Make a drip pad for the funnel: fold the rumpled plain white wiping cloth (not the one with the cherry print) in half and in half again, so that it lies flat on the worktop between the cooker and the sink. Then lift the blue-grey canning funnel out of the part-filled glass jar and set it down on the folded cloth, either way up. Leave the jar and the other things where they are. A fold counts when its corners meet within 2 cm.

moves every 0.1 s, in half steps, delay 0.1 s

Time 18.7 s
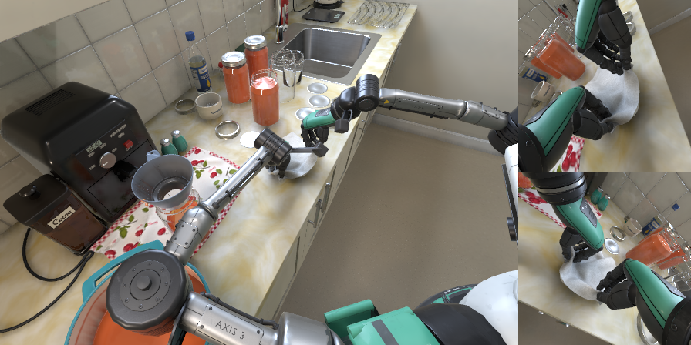C549 R527634383500600500414500550000t515537625i522552626m504551625r487547622l472549609e629599350 L506644369500600500491500400003t515467625i521449626m504450626r487452622l473451609e457592273

hold
hold
R500496500e498490496 L499504498e500502500
R500482500e498480492 L499490498m500506497e499508498
R499462498e498464488 L499472498e501506497
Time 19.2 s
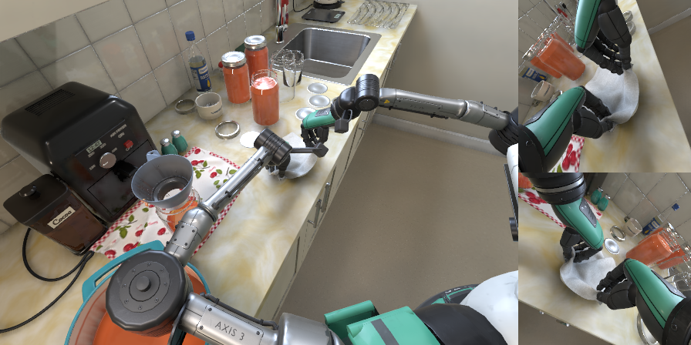C549 R527634383500600500414500550000t515537625i522552626m504551625r487547622l472549609e629598350 L506644369500600500491500400002t515465625i521448626m505448626r487452622l473451609e457593273

R501450497502500499500e495458487 L501454497e503504496
R501444497e494454485 L501446497503500501500e505496497
R499452498e494456485 L501452497e507488496
R499460498e497458486 L500458500e508482498
R500464500e497460486 L500464500e509480500
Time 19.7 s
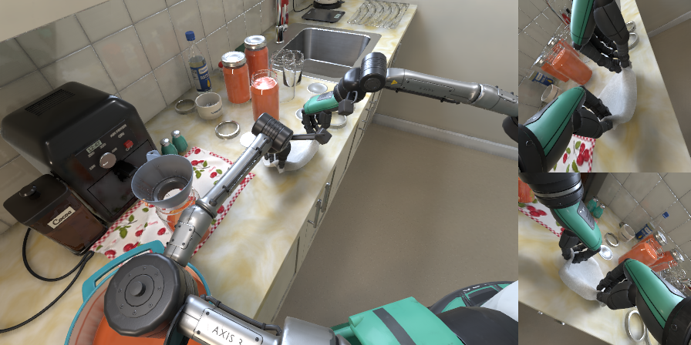C549 R527622383500600501414500550000t515537625i522552626m504551625r487547622l472549609e628588346 L506633368500600501491501400002t515464625i521448626m504447626r487452622l473451609e457592272

R500464500e497460486 L500464500e508480498
R500462500e497460486 L500464500e510478497
R500460500e495458487 L500462500e511480499
R500460500e495456487 L500460500498500501500e512482501
R501464502e495458487 L500464500e513488503
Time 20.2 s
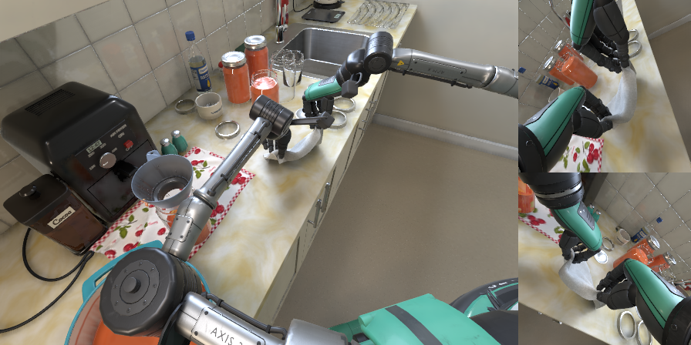C549 R527611383500600501414500550000t515537625i522552626m504551625r487547622l472549609e627577343 L506622369500600501491501400002t515464625i521448626m504447626r487452622l473451609e460587271

R499472503e496462488 L500472500e513492500
R499486503498500501500e497476490 Le513506500
L500498500
R500504500
L501500502500500500500
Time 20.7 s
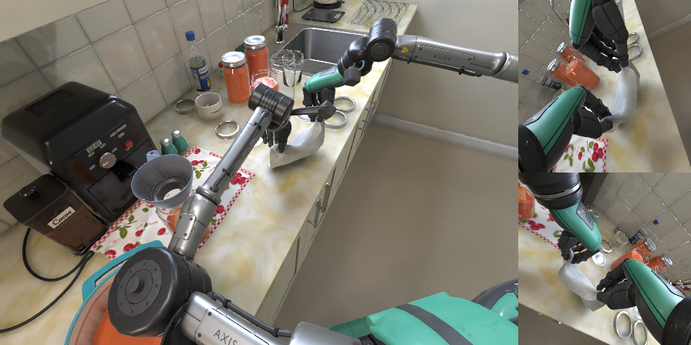C549 R527607383500600500414500550000t515537625i522552626m504551625r487547622l472549609e626569340 L506618369500600500491500400002t515464625i521448626m504447626r487452622l473451609e463586271

hold
L500496500
hold
hold
hold
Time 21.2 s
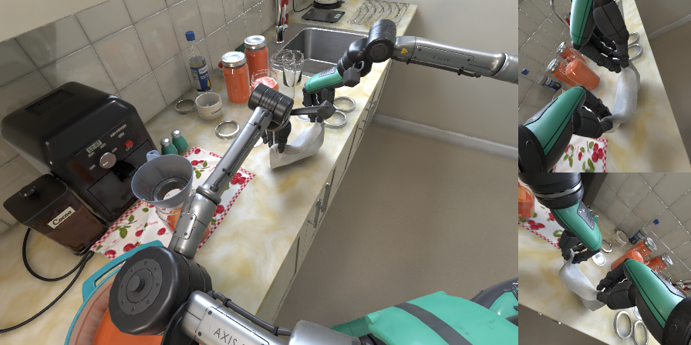C549 R527607383500600500414500550000t515537625i522552626m504551625r487547622l472549609e626570340 L506618369500600500491500400002t515464625i521448626m504447626r487452622l473451609e463586271

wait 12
R502498495500504500500 L499494498500502500500
R503496489500508500500 L497490495500506500500
R503492480500516500500 L494480492500510500500
R506490472500522500500 L492474488499514498500
R507490465502528499500 L488466486499518498500
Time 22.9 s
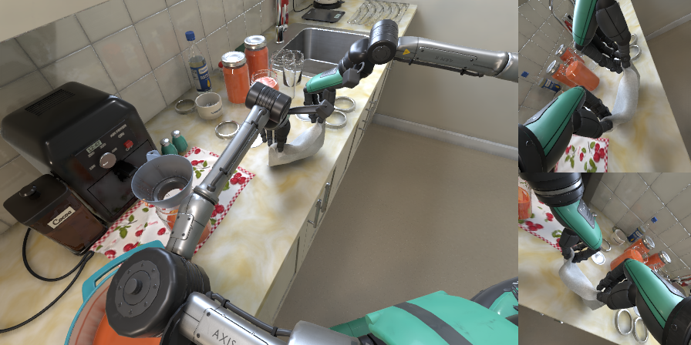C549 R527606381500600500417500555000t515537625i522552626m504551625r487547622l472549609e627569340 L505616368500600500487500401002t515464625i521448626m504447626r487452622l473451609e462586271

R508488460502532499500 L485462485500520500500
R507486458500534500500 L485460483500522500500
R507488458500534500500 L485460483500522500500
R508488462500532500500 L488464486499520498500
R505490466499528498500 L490470489499518498500
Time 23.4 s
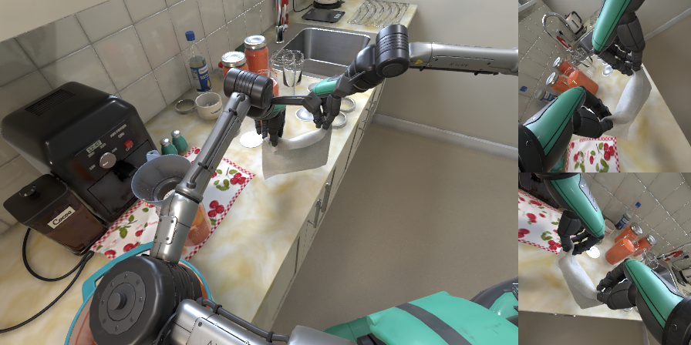C549 R529603372499600500435499576000t514538625i522552626m504551626r487547622l472549609e630564340 L501607364500600500470500405002t515464625i521448626m504447626r487452622l473451609e460583268

R504492478499520498500 L491480491500512500500
R502496486499512498500 L493486495500508500500
hold
R501498497 L500496500
R502498499
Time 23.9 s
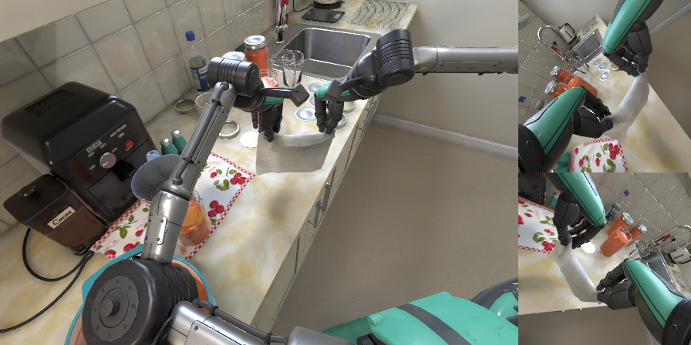C549 R530602366500600500447500585000t514538625i522552626m504552626r487547622l472549609e629561340 L499602363500600500461500408002t516464625i521447626m504447626r487452622l473451609e460582267

hold
hold
hold
hold
hold
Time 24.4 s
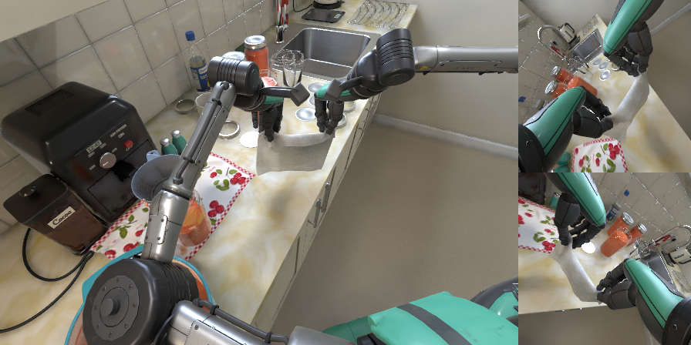C549 R530601366500600500447500585000t514538625i522552626m504552626r487547622l472549609e629561340 L500602363500600500461500408002t516464625i521447626m504447626r487452622l473451609e460582267

R500504504 L499504503
R498510510 L500510509
R496518518 L498518519
R494526528 L499526528
R494534537 L497534538
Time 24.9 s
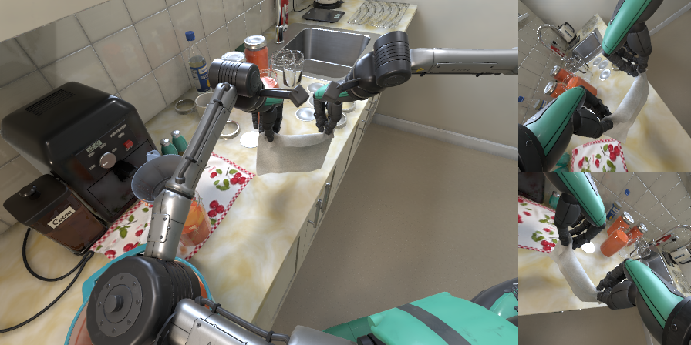C549 R529603368500600500447500585000t514538625i522552626m504552626r487547622l472549609e628562340 L499604364500600500461500408002t516464625i521447626m504447626r487452622l473451609e461583268

R493540544 L498540544
R493542547 L497542547503500501500
R491544548 L496544549
R492544549 L494544550
R494546550 L494546550
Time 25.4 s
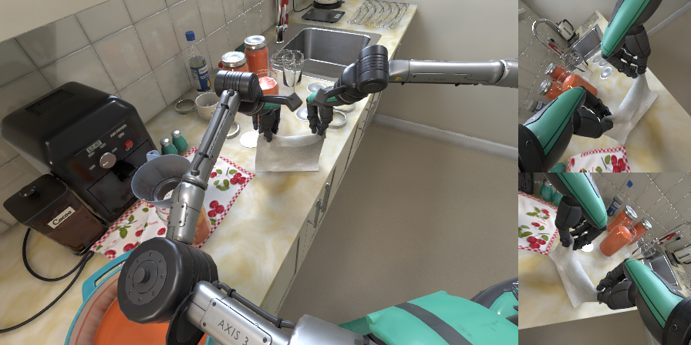C549 R527613379501600500447501585000t514538625i522551626m504552626r487547622l472549609e624567340 L499614376500600500461500408002t515464625i521447626m504447626r487452622l473451609e465586276

R494546550 L494546550
R496546549 L494546548
R495542543 L493542544
R496538536 L494536537
R497526524 L496524527
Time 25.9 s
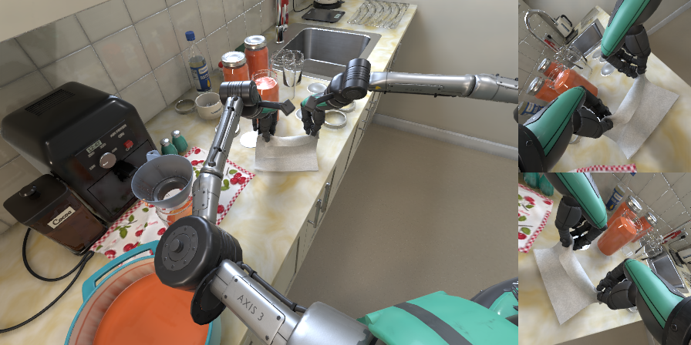C549 R526626392501600499447501585000t514538625i522551626m504552626r487547622l472549609e619574339 L497626388500600500461500408002t516464625i521447626m504447626r487452622l473451609e472590285

R499516516 L498514517
R499506507 L499506507
hold
R500500500503502501500
hold
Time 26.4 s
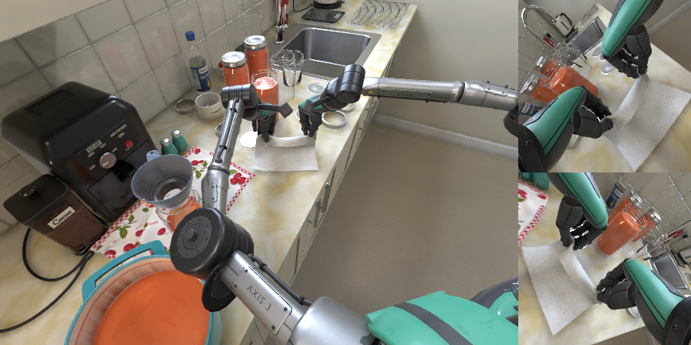C549 R526630395501600500447500585000t514538625i522551626m504552626r487547622l472549609e616576339 L496630392500600500461500408002t515464625i521447626m504447626r487452622l473451609e475591288

hold
hold
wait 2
R501496497
hold
hold
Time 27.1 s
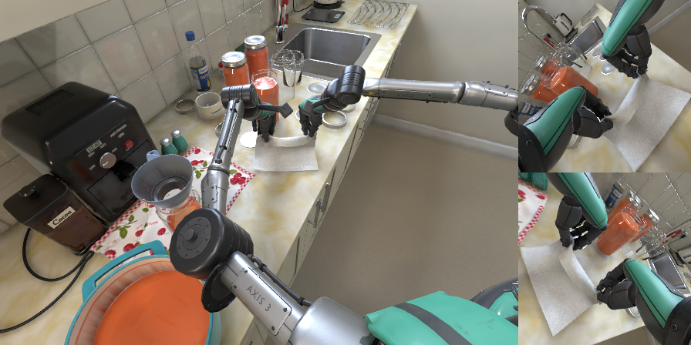C549 R526630395500600501448499585000t514538625i522551626m504552626r487547622l472549609e617576339 L496630392500600500461500408002t515464625i521447626m504447626r487452622l473451609e475591288

hold
R499502494498502501500 L498500496500504500500
R498502488498506501500 L496502493500506500500
R494506476500510500500 L494504488500512500500
R491508466500514500500 L491506482500516500500
R492510459500516500500 L488508477498516501500
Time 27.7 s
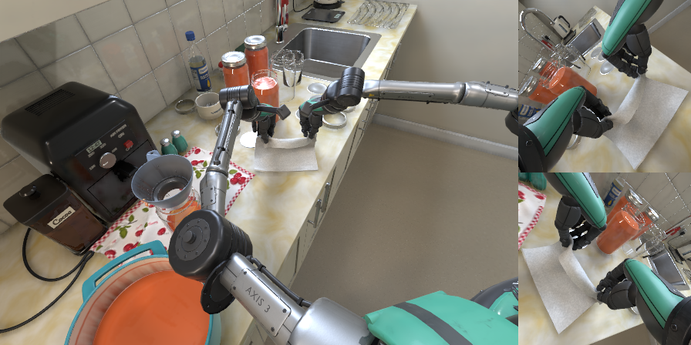C549 R525630393500600500451500587000t514538625i522551626m504552626r487547622l472549609e617576339 L496630391500600501457501410002t516464625i521447626m504447626r487452622l473451609e475591287

R494510458500516500500 L489510474498514501500
R495512460499510498500 L495512473500510500500
R496514462499506498500 L497514472500506500500e481502476
R499512471 L499512476
R502510481 L498506483
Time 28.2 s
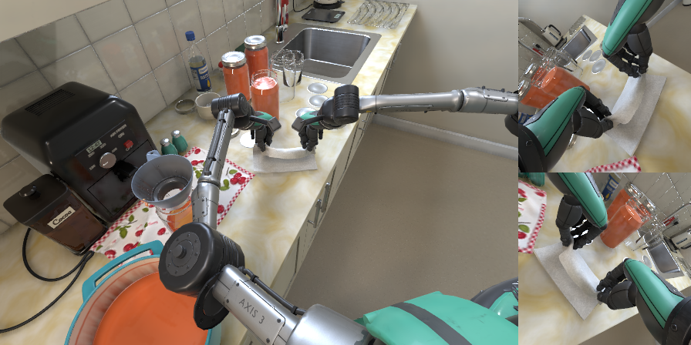C549 R523633383500600500460500592000t514538625i522551626m504552626r487547622l472549609e616576339 L494633385500600500447500415002t516464625i521447626m504447626r487452622l473451609e471593282

R503504492
hold
L500498500500502500500
hold
hold
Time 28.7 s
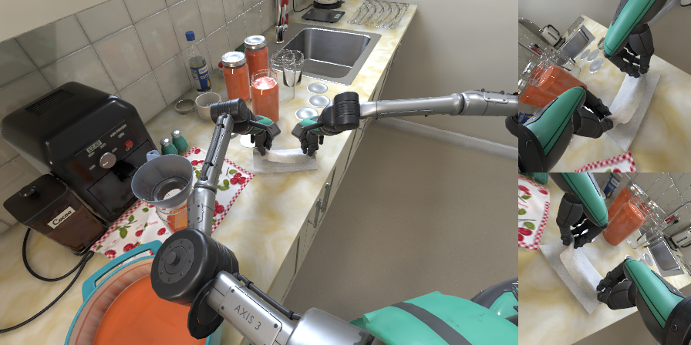C549 R523634380500600500461500592000t514538625i522551626m504552626r487547622l472549609e617576339 L494634383500600500447500415002t516464625i521447626m504447626r487452622l473451609e470593281

Rt503520493i498488496m500495498 Lt501481493i499510496m500506497l499500500
Rt502512496i498496498m500501499r499506500l499505501 Lt500489496i500503499m500499499r499494501l498494501
Rt501496499i499510500m500512500r499515501l498513501 Lt499505499i500489500m500488500r499484501l497482501
Rt501485499i500520500m501514499r500523500l499520500 Lt499516499i500483500m500484499r500476500l500475500
Rt502482500i499515499m500518500r500517500l501520499 Lt499519500i499480499m500481499l501482499
R499500498i499513499m500511500r501508499l502513499 Lt500514500r501492499l501490499
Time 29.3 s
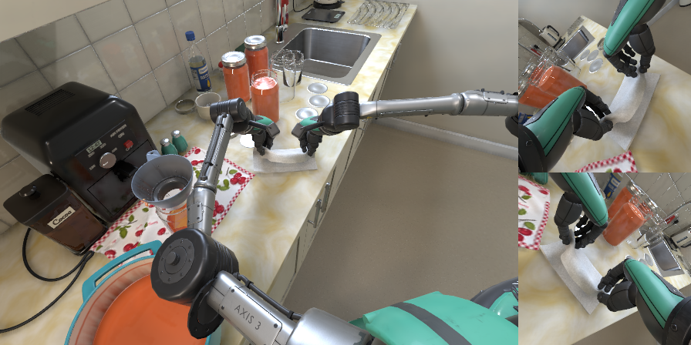C549 R523634380500600500461500592011t514534624i522560626m504561625r487561623l470561610e617576339 L494634383500600500447500415015t515468624i521439626m504437626r486438623l470435611e470593281

Rt500494500r501505499 L502500499t500505500r501494499l501494499
Rt500499500i500503500l501502500 Li500498500
Rr500503500
hold
hold
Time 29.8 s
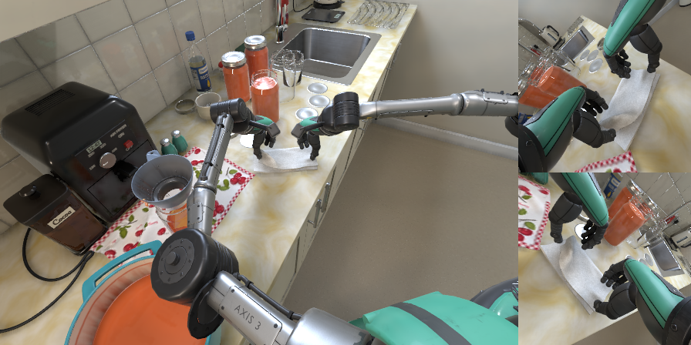C549 R523635380500600500461500592036t515521624i521572625m504572625r487573622l473575609e617576339 L494634383500600500447500415042t515481624i521425625m504425625r488425621l472422609e470593281

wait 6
R500494500 L500496500
R502490499 L500492500
R505480497 L500486500
R513474495 L499480498500504500500
R531466491 L499476498500510500500
R552462482 L499474498500516500500
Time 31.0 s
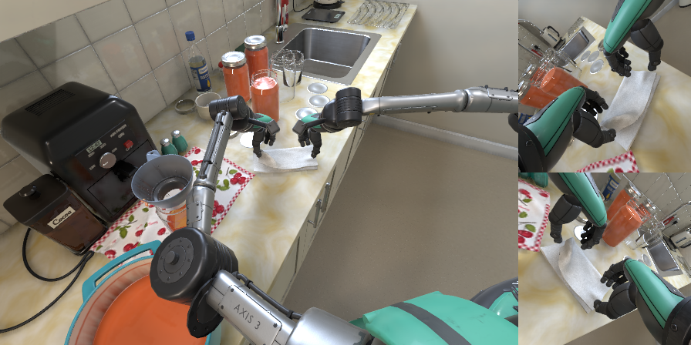C549 R524631380500600500461500592036t515521624i521572625m504572625r487573622l473575609e618575339 L493632383500600500446500416042t515481624i521425625m504425625r488425621l472422609e470592281

R575460475 L501474497500524500500
R594460469 L498474496500530500500
R604460466 L498474496500534500500
R605460464 L498476496500534500500
R605460464 L498476496499534498500
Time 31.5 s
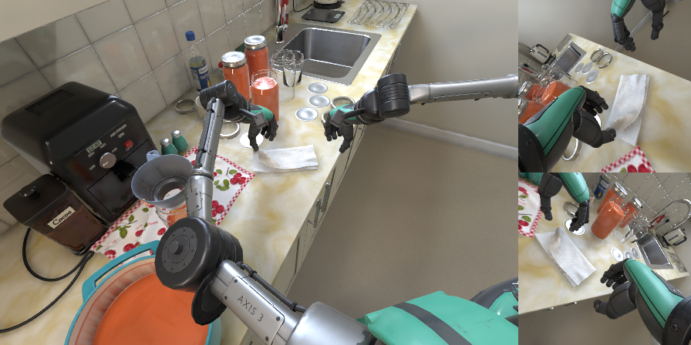C549 R543621374499600501461499592036t515521624i521572625m504572625r487573622l473575609e639569341 L493626382499600500429500430042t515481624i521425625m504425625r488425621l472422609e472590285

R605460464497500499500 L496476497499534498500
R605460464 L498476496500534500500
R603462465 L498476496500532500500
R593464467 L496476497500530500500
R580468472 L498480496500526500500
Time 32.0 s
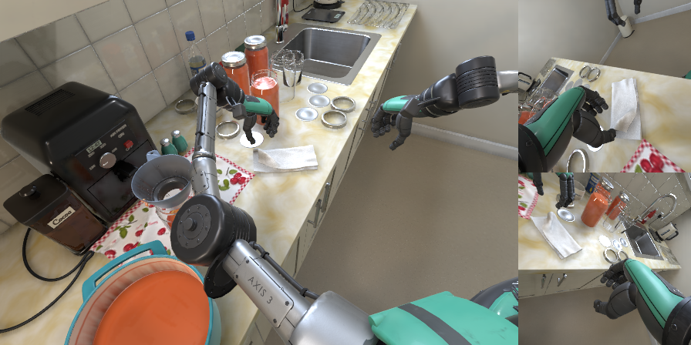C549 R567612366499600500461499592036t515521624i521572625m504572625r487573622l473575609e666566333 L492621381500600500413500451042t515481624i521425625m504425625r488425621l472422609e477585292

R559478479 L499486498500520500500
R538486487 L497492499500512500500
R518492495
hold
hold
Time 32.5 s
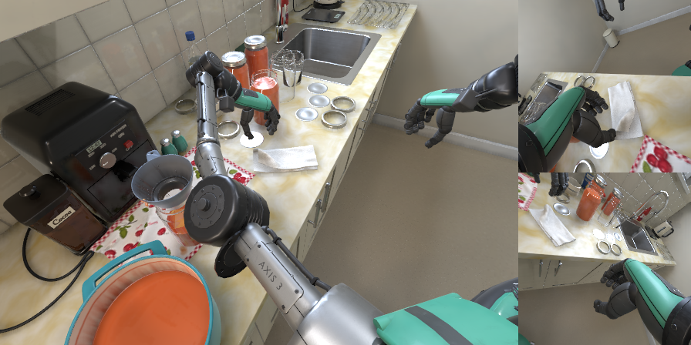C549 R583606360499600500461500592036t515521624i521572625m504572625r487573622l473575609e678565326 L492617381500600500405500467042t515481624i521425625m504425625r488425621l472422609e481581296

hold
R502500499 L502498499
Le492486497
L500498500e491476496
Le491472496
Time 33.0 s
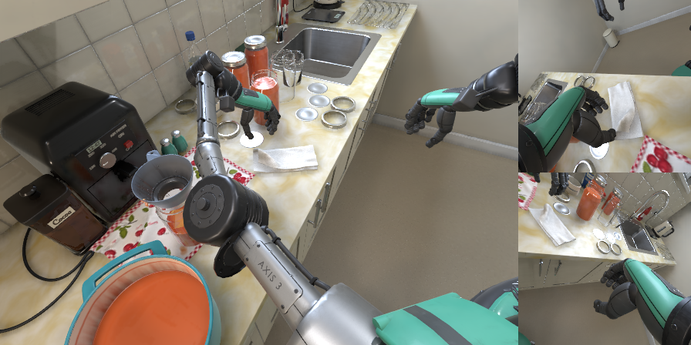C549 R583606360500600500461500592036t515521624i521572625m504572625r487573622l473575609e678565326 L492617381500600500405500468042t515481624i521425625m504425625r488425621l472422609e481580296

Le493474495
Le493474495
L500498500e495472494
Le496472497
Le499472498
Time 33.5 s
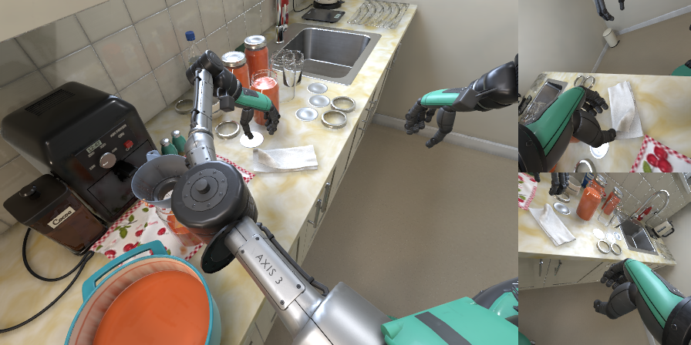C549 R583606360500600500461500592036t515521624i521572625m504572625r487573622l473575609e678565326 L492617381500600500405500468042t515481624i521425625m504425625r488425621l472422609e479573295

L498498501e503474501
Le504476498
L500498500
hold
hold
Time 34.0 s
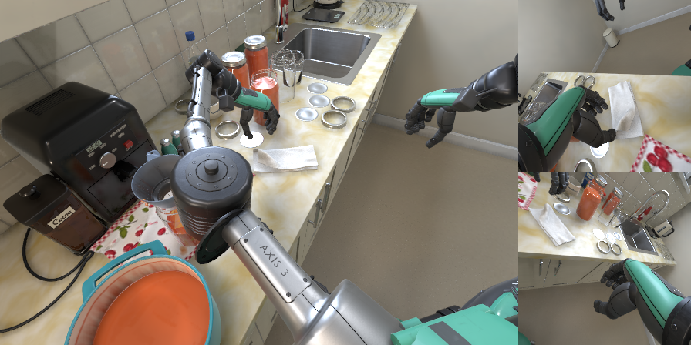C549 R583606360500600500461500592036t515521624i521572625m504572625r487573622l473575609e678565326 L492617381500600499405500468042t515481624i521425625m504425625r488425621l472422609e479568295

hold
L500502500501494502500
L501506502501488502500
L500512504500478500500
L499516507500470500500
L499520507500464500500e474492471
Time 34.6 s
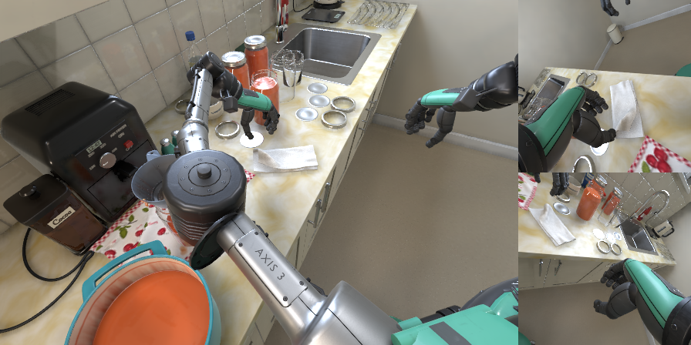C549 R583606360500600500461500592036t515521624i521572625m504572625r487573622l473575609e678565326 L492618381500600500408499460042t515481624i521425625m504425625r488425621l472422609e477568293

L500520509502462499500
L500520509502462499500
L500520509502462499500
L500520509500462500500
L500520509500462500500
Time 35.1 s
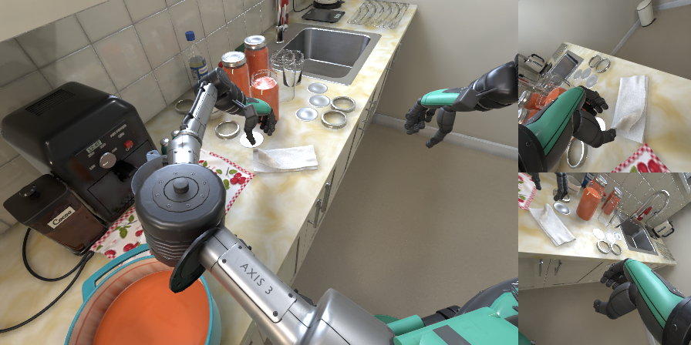C549 R583606360500600500461500592036t515521624i521572625m504572625r487573622l473575609e678565326 L492623384500600500426500433042t515481624i521425625m504425625r488425621l472422609e471567287

L500520509501462502500
L500520509501462502500e495482491
L499522507500464500500e501478497
L499524507500468500500e503486501
L500530504500478500500e502496499
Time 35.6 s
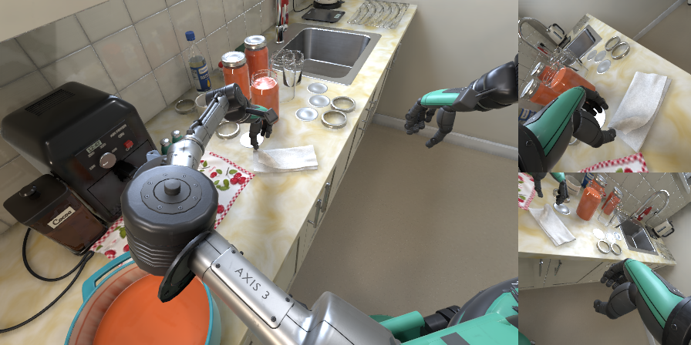C549 R583606360500600500461500592036t515521624i521572625m504572625r487573622l473575609e678565326 L492629386500600500452499412042t515481624i521425625m504425625r488425621l472422609e470563284

L501538502501488502500
L500540500
L501536502
L500528500500500500500
L500518500
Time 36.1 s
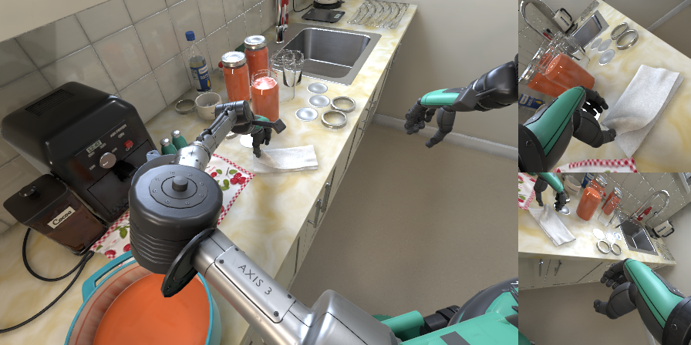C549 R583606360500600500461500592036t515521624i521572625m504572625r487573622l473575609e678566326 L492638387499600500462499407042t515481624i521425625m504425625r488425621l472422609e470565285

hold
hold
hold
hold
L499500498t500496500i500503500m500502501r500503500l500504500
L498500496t500494500i500505500m500504501r500505500l500506500
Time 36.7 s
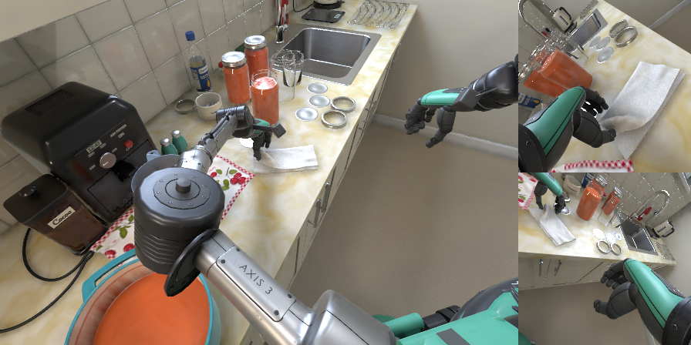C549 R583606360500600500461500592036t515521624i521572625m504572625r487573622l473575609e678566326 L492640387499600500462500407041t515481624i521425625m504425625r488425621l472422609e471566285

Li500505500m500505500l500506500
L500498496t500495500i500505500m500506500r500505500l500505500
L500498496t500496500i500505500m500506500r500505500l500505500
L498500496t500496500i500505500m500505500r500505500l500505500
L498500496t500496500i500505500m500506500r500505500l500505500
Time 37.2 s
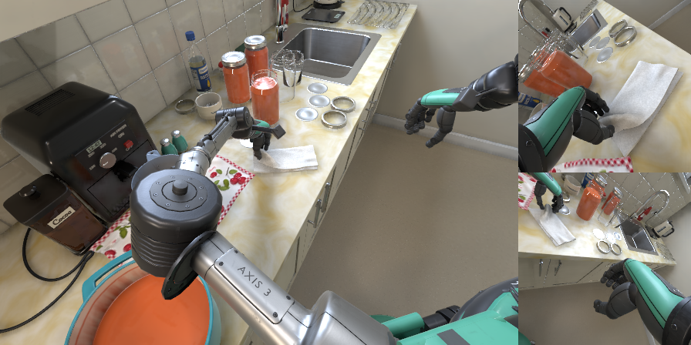C549 R583606360500600500461500592036t515521624i521572625m504572625r487573622l473575609e678566326 L491640386499600500462500407026t515473624i521433625m504433626r488433621l472431609e470566285

L498500496t500496500i500505500m500506500r500505500l500505500
L498498496t500496500i500505500m500506500r500505500l500505500
L498500496t500496500i500505500m500506500r500505500l500505500
L500500496t500495500i500505500m500506500r500505500l500505500
L500500496t500495500i500506500m500506500r500505500l500505500
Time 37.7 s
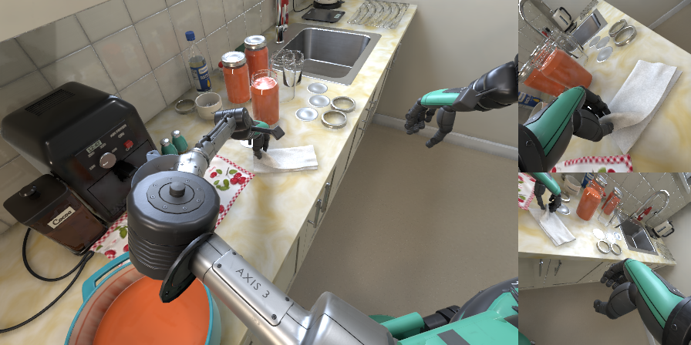C549 R583606360500600500461500592036t515521624i521572625m504572625r487573622l473575609e678566326 L491640385499600500462500407011t515467625i521440626m504442626r488440622l472439609e470566284

Lt500495500i500506500m500506500r500505500l500505500
Lt500495500i500506500m500506500r500505500l500505500
Lt500494499i500507499m500506499r500505500l500505500
Lt500492499i500508498m500506499r500505500l500505500
Lt500492498i500505498m500503498r500506500l500505500
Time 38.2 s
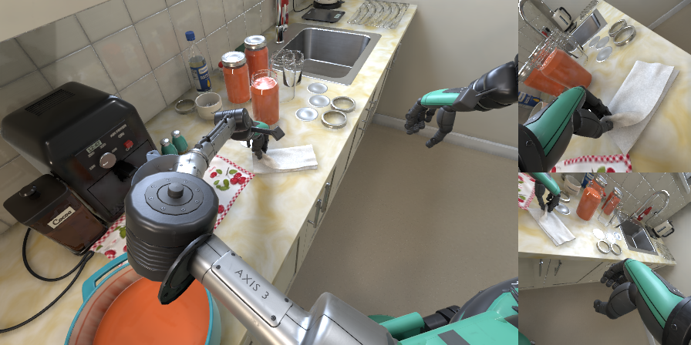C549 R583606360500600500461500592036t515521624i521572625m504572625r487573622l473575609e678566326 L491640385499600500462500407003t515465626i521446626m504449626r488448622l472447609e469566284

Lt501486495i499508497m501505497
Lt501479493i499512496m501507497
Lt502478493m501508497
hold
L500502500i498512495
